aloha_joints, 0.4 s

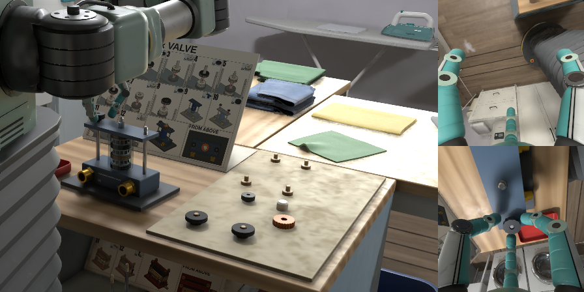R joints 95 21 -97 86 -117 103 97, 541 -82 1022, 0 0 -100, -44 90 0, 36, tips 0 -26 147, 23 13 147, -22 13 146. L joints 112 59 -83 125 -113 131 -68, 360 276 1176, 0 0 -100, 0 -100 0, 142, tips 0 82 147, 71 -41 147, -71 -41 147. Torso joints 427. Base. Camera -762 -519 1429, 94 12 -33, 15 -99 7
[1.959, 1.034, -1.455, 2.183, -1.971, 2.281, -1.186, 1.00, 0.000, 0.082, 0.147, 0.071, -0.041, 0.147, -0.071, -0.041, 0.147, 1.666, 0.368, -1.695, 1.509, -2.042, 1.793, 1.692, 0.25, 0.000, -0.026, 0.147, 0.023, 0.013, 0.147, -0.022, 0.013, 0.146, 0.427, 0.000, 0.000, 0.000]

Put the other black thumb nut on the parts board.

[1.959, 1.034, -1.456, 2.183, -1.971, 2.281, -1.186, 1.00, 0.000, 0.082, 0.147, 0.071, -0.041, 0.147, -0.071, -0.041, 0.147, 1.597, 0.370, -1.587, 1.504, -2.162, 1.906, 2.607, 0.25, 0.000, -0.026, 0.147, 0.023, 0.013, 0.147, -0.022, 0.013, 0.146, 0.427, 0.000, 0.000, 0.000]
